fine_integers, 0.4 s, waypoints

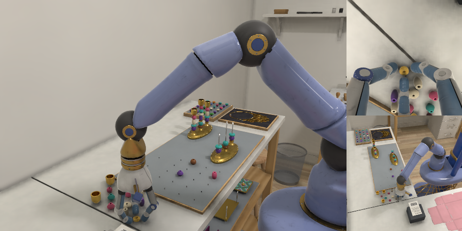R 500 251 840, 0 0 -100, 97 26 0, 26, tips 0 -22 147, 19 11 147, -16 9 147. Base. Camera 92 715 1330, 50 -80 -33, -85 -53 0
49968,25089,83996,19153,24861,2,2571,0,-2184,14714,1880,1098,14715,-1643,944,14654,0,0,0

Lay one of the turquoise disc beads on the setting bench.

49851,24196,89155,19047,24940,19,2469,0,-2045,14699,1780,998,14715,-1751,1041,14654,1,13,0
